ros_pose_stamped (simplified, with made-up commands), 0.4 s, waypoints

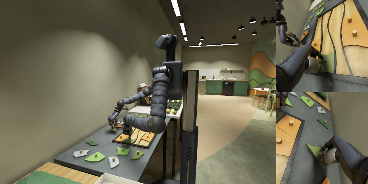R 542 31 855, 0 0 -100, 35 93 0, 2, tips 15 35 125, 16 59 126, 6 44 68, -10 41 59, -21 40 54. L 330 153 832, 1 -2 -100, -46 89 -2, 5, tips 15 -33 125, 15 -62 126, 7 -44 65, -10 -42 58, -22 -41 52. Base. Camera -122 1166 1354, 35 -93 -14, -94 -35 0
right_pose: {position: {x: 0.5422, y: 0.0305, z: 0.8550}, orientation: {x: 0.180, y: 0.984, z: 0.000, w: 0.002}}
right_gripper: {position: 0.0015}
right_thumb: {thumb_x: 0.0146, thumb_y: 0.0347, thumb_z: 0.1246}
right_index: {index_x: 0.0156, index_y: 0.0588, index_z: 0.1257}
right_middle: {middle_x: 0.0065, middle_y: 0.0436, middle_z: 0.0682}
right_ring: {ring_x: -0.0096, ring_y: 0.0406, ring_z: 0.0593}
right_little: {little_x: -0.0212, little_y: 0.0396, little_z: 0.0536}
left_pose: {position: {x: 0.3302, y: 0.1531, z: 0.8321}, orientation: {x: -0.238, y: 0.971, z: -0.008, w: 0.003}}
left_gripper: {position: 0.0048}
left_thumb: {thumb_x: 0.0148, thumb_y: -0.0330, thumb_z: 0.1247}
left_index: {index_x: 0.0154, index_y: -0.0616, index_z: 0.1258}
left_middle: {middle_x: 0.0069, middle_y: -0.0440, middle_z: 0.0647}
left_ring: {ring_x: -0.0097, ring_y: -0.0417, ring_z: 0.0578}
left_little: {little_x: -0.0219, little_y: -0.0408, little_z: 0.0522}
base: {forward: 0.0000, left: 0.0000, turn_left: 0.000}

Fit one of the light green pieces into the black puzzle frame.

right_pose: {position: {x: 0.4785, y: 0.0137, z: 0.8796}, orientation: {x: 0.260, y: 0.966, z: -0.003, w: -0.001}}
right_gripper: {position: 0.0000}
right_thumb: {thumb_x: 0.0156, thumb_y: 0.0441, thumb_z: 0.1220}
right_index: {index_x: 0.0166, index_y: 0.0500, index_z: 0.1229}
right_middle: {middle_x: 0.0066, middle_y: 0.0446, middle_z: 0.0648}
right_ring: {ring_x: -0.0106, ring_y: 0.0423, ring_z: 0.0575}
right_little: {little_x: -0.0212, little_y: 0.0409, little_z: 0.0523}
left_pose: {position: {x: 0.3455, y: 0.1888, z: 0.8724}, orientation: {x: -0.348, y: 0.938, z: -0.004, w: 0.004}}
left_gripper: {position: 0.0192}
left_thumb: {thumb_x: 0.0148, thumb_y: -0.0230, thumb_z: 0.1247}
left_index: {index_x: 0.0144, index_y: -0.0706, index_z: 0.1258}
left_middle: {middle_x: 0.0069, middle_y: -0.0439, middle_z: 0.0687}
left_ring: {ring_x: -0.0097, ring_y: -0.0407, ring_z: 0.0641}
left_little: {little_x: -0.0218, little_y: -0.0398, little_z: 0.0562}
base: {forward: -0.0001, left: 0.0000, turn_left: 0.000}
